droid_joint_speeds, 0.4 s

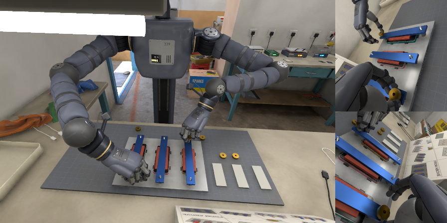R joints 76 24 -83 62 111 -62 -59, 621 -54 64, 0 3 -100, 6 100 3, 45, tips 14 14 125, 24 75 126, 6 74 125, -10 40 66, -21 39 60. L joints 64 59 -80 128 53 -56 32, 441 135 66, 0 0 -100, -74 67 0, 17, tips 15 -30 124, 24 -63 125, 6 -60 125, -10 -43 56, -22 -42 51. Torso joints 655. Base. Camera 899 58 533, -80 -2 -60, -4 100 2

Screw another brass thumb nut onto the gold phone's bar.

[-0.02, 0.02, 0.01, 0.10, 0.01, -0.07, -0.10, 0.56, 0.004, 0.008, -0.001, 0.000, 0.000, 0.000, 0.000, 0.000, 0.000, 0.000, 0.000, 0.000, 0.000, 0.000, 0.000, 0.30, -0.03, -0.22, -0.45, 1.39, 0.29, -2.06, 0.98, 0.000, -0.004, -0.002, -0.002, 0.004, -0.002, -0.001, 0.005, -0.002, 0.000, 0.000, 0.000, 0.000, 0.000, 0.000, 0.000, 0.000, 0.000, -0.002]
